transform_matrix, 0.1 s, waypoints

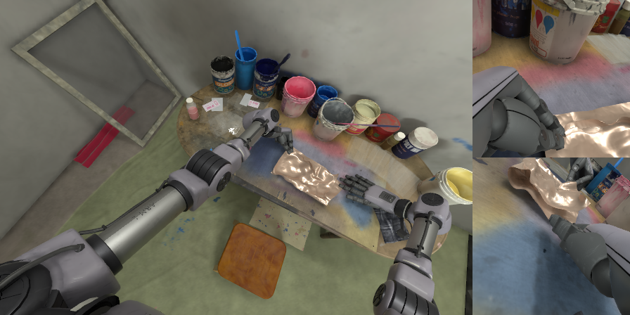R 572 -349 477, 7 16 -98, 36 92 18, 29, tips 56 104 75, 30 142 98, 5 153 102, -20 145 97, -45 124 84. L 652 -26 525, -34 -64 -69, -94 29 20, 0, tips 14 -40 126, 21 -49 125, 5 -45 124, -12 -43 56, -28 -40 51. Base. Camera 216 25 1248, 39 18 -91, 42 -91 0
right matrix: -0.930 0.360 0.072 0.572 0.368 0.916 0.160 -0.349 -0.009 0.175 -0.984 0.477; gripper: 0.029; thumb: 0.056 0.104 0.075; index: 0.030 0.142 0.098; middle: 0.005 0.153 0.102; ring: -0.020 0.145 0.097; little: -0.045 0.124 0.084
left matrix: -0.070 -0.936 -0.344 0.652 -0.715 0.288 -0.637 -0.026 0.696 0.201 -0.689 0.525; gripper: 0.000; thumb: 0.014 -0.040 0.126; index: 0.021 -0.049 0.125; middle: 0.005 -0.045 0.124; ring: -0.012 -0.043 0.056; little: -0.028 -0.040 0.051
base: 0.000 0.000 0.000

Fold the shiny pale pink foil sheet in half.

right matrix: -0.930 0.363 0.067 0.568 0.369 0.917 0.150 -0.351 -0.007 0.164 -0.986 0.492; gripper: 0.028; index: 0.030 0.144 0.094; middle: 0.005 0.151 0.105; little: -0.044 0.124 0.084
left matrix: -0.062 -0.937 -0.343 0.650 -0.718 0.281 -0.637 -0.027 0.693 0.207 -0.690 0.525; thumb: 0.018 -0.065 0.116; index: 0.020 -0.038 0.120; middle: 0.005 -0.038 0.120
base: 0.000 0.000 0.001
